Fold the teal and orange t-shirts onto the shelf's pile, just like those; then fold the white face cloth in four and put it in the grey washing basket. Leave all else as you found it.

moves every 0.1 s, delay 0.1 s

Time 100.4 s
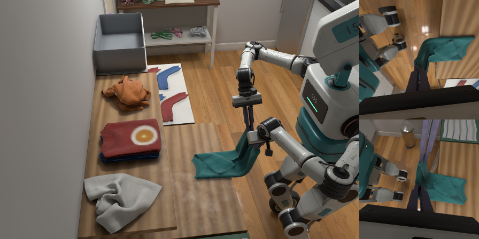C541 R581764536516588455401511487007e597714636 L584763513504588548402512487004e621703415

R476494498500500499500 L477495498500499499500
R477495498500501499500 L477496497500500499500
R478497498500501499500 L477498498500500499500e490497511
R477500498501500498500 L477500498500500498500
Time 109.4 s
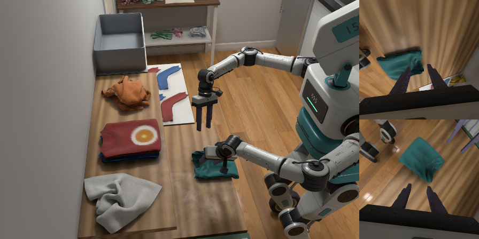C541 R533776556499595468423479439051e592714628 L533777500473586544404476487055e612709424

R515493521505487503500 L510495496500500503500
R515493521504488503500 L510496496499500502500
R515492521504488504500 L510496496499500502500
R514491520505488504500 L509495496500500502500
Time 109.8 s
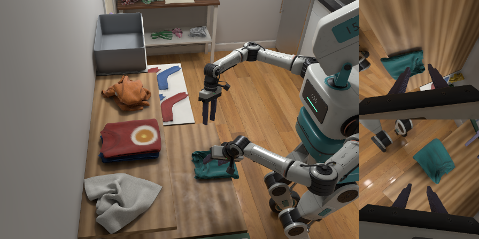C541 R540773565498597474438479424051e596712635 L537775498469585543405472487059e616708419

R514492521505488503500 L510495496500500502500
R514493522505488503500 L509496496500500502504
R515492522505488504500 L509497496500500502500
R516491520505488504500 L509497496499500502500
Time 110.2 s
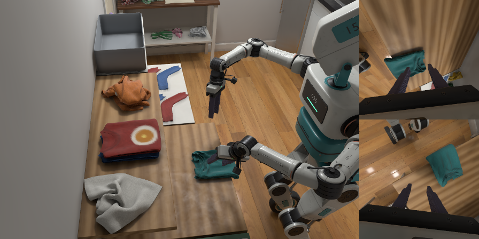C541 R546769575496598481455482413051e602710642 L541772496466583543406468487059e620707415

R515491520505488503500 L508496496499500502500
R514490520505488503500 L508495496500500502500
R514491520505488503500 L508496496500500502500
R514492519504488504500 L508496496500501502500
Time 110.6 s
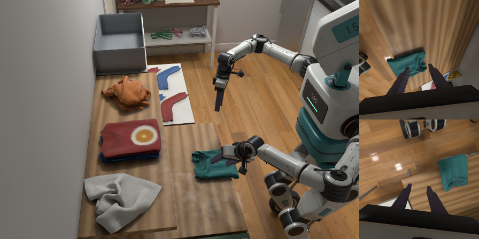C541 R553765583493599488473486405051e608708649 L545771495463582543407465487063e624706412

R514492520504488504500 L508496497500500502500
R515491520505488503500 L508496497500500503500
R516492520505488503500 L508497497
R516493519505488504500 L507497497499500502500
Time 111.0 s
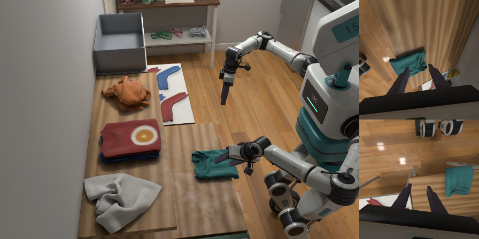C541 R560761592489599493492492401051e617708655 L549769493460581543409461488063e628705409

R515492518505489504500 L507497498499500502500
R514492516504490503500 L506498497500500502508
R510494512503493502500 L504499497500500501500
R506496508502495501500 L503500499
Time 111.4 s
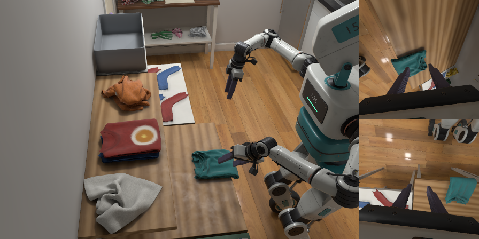C541 R567757600483599497510499400051e624708660 L552768492457580542410458488070e631705407

R502498504
hold
R500500500 L500500499
L500500500500500501500
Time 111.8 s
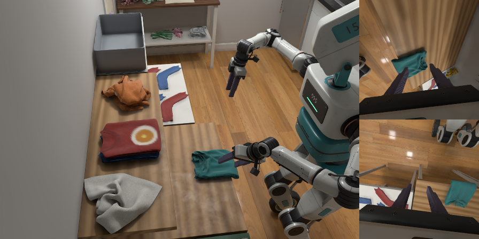C541 R567757601483598498512500401051e625708660 L552768492457580542410458488071e631705406

hold
hold
hold
B496500500
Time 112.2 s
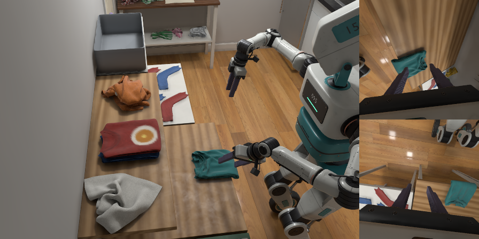C541 R567757601483599498512500401051e625708660 L552768492457580542410458488071e631705406

B484500500
B468500500
B457500500
L502498500 B453500500
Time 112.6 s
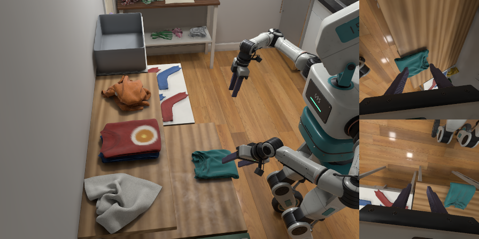C541 R577757602483599498512500401051e637708661 L561768493457580542410458488071e643705408

B459500500
B472500500
B489500500
L498502500500500499500
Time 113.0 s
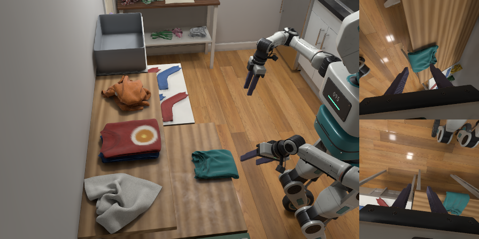C541 R593757604483598498512500401051e651708663 L578767495456580542410457488071e657705409

hold
hold
L501499500
hold
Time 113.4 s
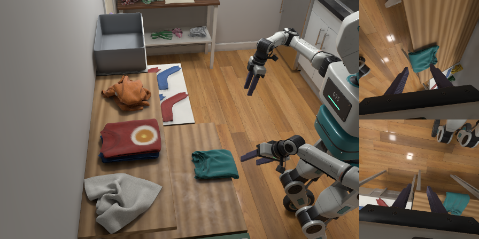C541 R592757604483599498512500401051e650708663 L577768495457580542410458488071e656705409

hold
L500500501
L500501505502500500500
L499503512505500499500
L498504521509499499500
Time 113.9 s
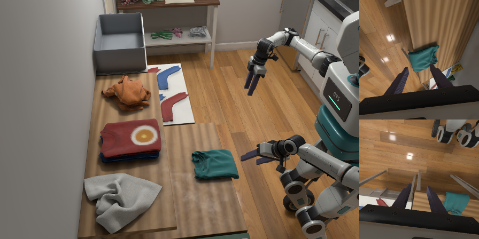C541 R592757604483599498512500401051e650708663 L577768496457579544410459487071e655706410

L497505530512499498500
L497506537515499497500
L497505543519498497500
L498504548523497496500
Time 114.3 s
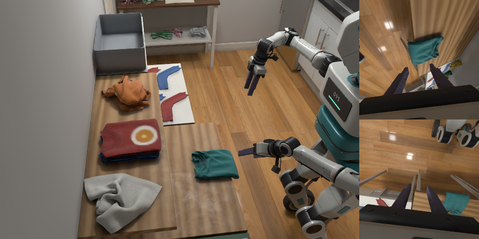C541 R592757604483599498512500401051e650708663 L576770511459570558409466478071e650713413

L498502552526495494500e487525512
L498500553528494493500e486528516
L497497552531493492500e489534517
L496494548534490491500e492539519
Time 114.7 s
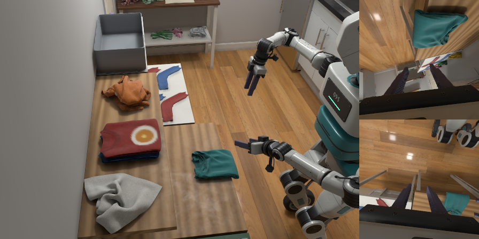C541 R592757604483599498512500401051e650708663 L575771533460547579409488461071e644726420

L494493542535488489500e495543521
L493492535536487488500e498545524
L491495526536485486500e502546526
L489498515536483486500e507547527
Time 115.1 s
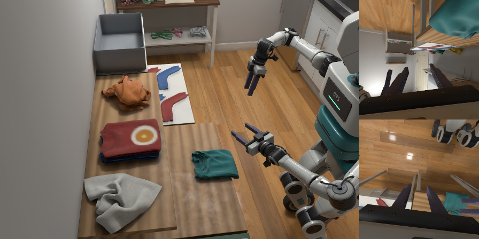C541 R592757604483599498512500401051e650708663 L572768551450510586419529449071e643745431

L489503505536481485500e512547529
L490509495535479485500e517545530
L492517486533478485500e520543530
L496524479530477485500e523539530
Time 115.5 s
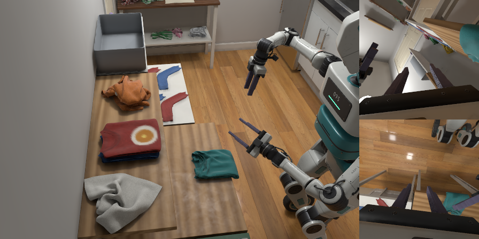C541 R592757604483599498512500401051e650708663 L567770551426483565446572457071e650764443

L501529475527476486500e526535530
L506533473524477487500e527531529
L511536472522478487500e527526527
L516536472519479489500e525521525
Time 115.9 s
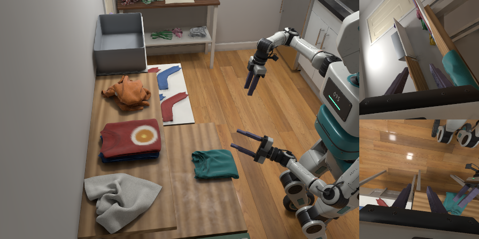C541 R592757604483599498512500401051e650708663 L569787538404484523479596480071e661778455

L519534474515480490500e523517523
L520530478512483491500e521514520
L519525482509485493500e518511516
L516520486507488495500e514508513
